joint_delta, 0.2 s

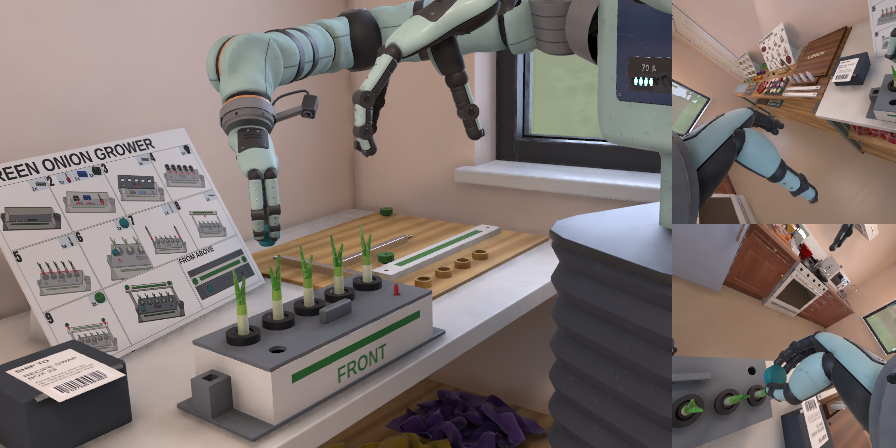R joints 68 59 -65 89 -91 65 126, 511 -160 203, 0 0 -100, 29 96 0, 23, tips 13 21 104, 21 56 105, 5 56 105. L joints 71 48 -43 119 104 -131 119, 458 115 334, 0 0 -100, -100 0 0, 81, tips 13 10 103, 18 -89 104, 3 -90 105. Torso joints 358. Base. Camera 753 667 421, -36 -90 -25, -92 38 -5

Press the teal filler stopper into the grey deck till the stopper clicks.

R501408479418507506402485t501516496i499492498m500492497 B500500500
